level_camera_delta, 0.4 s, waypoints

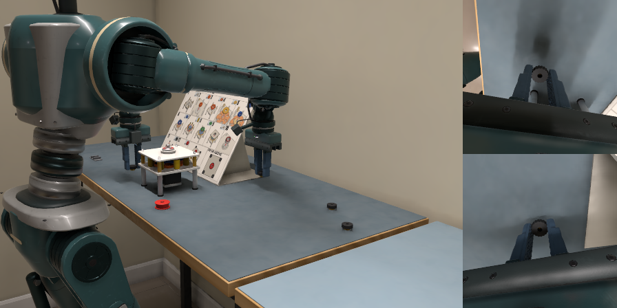R 91 403 1409, 0 100 0, -61 0 79, 23. L -306 406 1494, 0 100 0, 83 0 55, 24. Base. Camera 455, 0 24 97, 100 0 0

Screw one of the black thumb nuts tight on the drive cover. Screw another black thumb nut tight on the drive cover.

R450433447500505500489 L514414482500500500487 B500500500
